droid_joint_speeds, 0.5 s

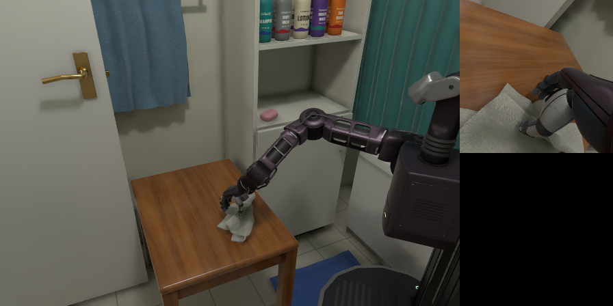R joints 97 14 -117 84 -119 63 -87, 590 -7 554, -3 0 -100, 98 -17 -3, 48, tips 13 9 104, 18 70 106, 3 69 105, -10 70 102, -23 72 92. Torso joints 299. Camera 239 829 1299, 34 -80 -49, -92 -38 -2

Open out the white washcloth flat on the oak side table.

[-0.04, -0.12, 0.02, -0.11, 0.03, 0.02, 0.00, 0.40, 0.000, 0.000, 0.000, 0.000, 0.000, 0.000, 0.000, 0.000, 0.000, 0.000, 0.000, 0.000, 0.000, 0.000, 0.000, 0.000]
